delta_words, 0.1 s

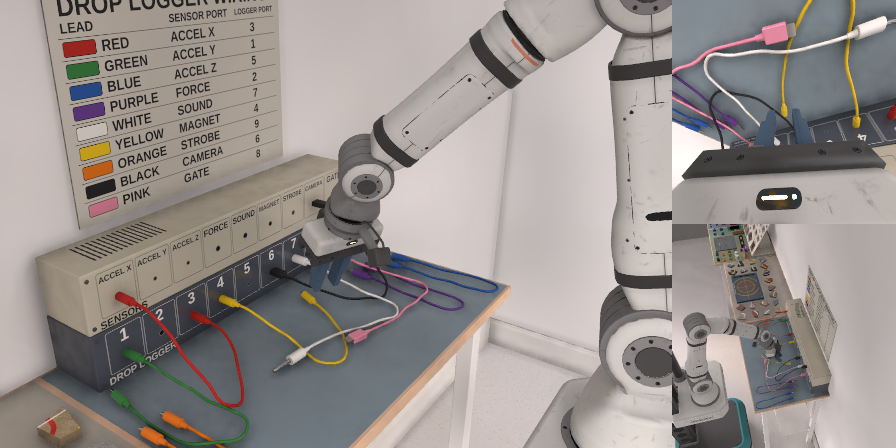R -16 457 868, -24 91 35, -82 -1 -57, 23. Camera 1340, 0 39 92, 100 0 0

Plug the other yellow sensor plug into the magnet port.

R right 1 down 5 tipaway 0
